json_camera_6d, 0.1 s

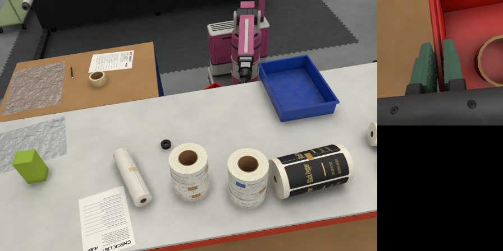R 266 -121 2156, -53 82 22, -60 -55 58, 12. Camera 1772, -10 -68 -73
{"arm": {"position": [0.266, -0.121, 2.156], "rotation": [-0.597, -0.180, -0.782, -0.600, -0.547, 0.584], "gripper": 0.012}}

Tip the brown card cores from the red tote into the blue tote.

{"arm": {"position": [0.233, -0.166, 2.142], "rotation": [-0.621, -0.218, -0.753, -0.529, -0.593, 0.608], "gripper": 0.000}}
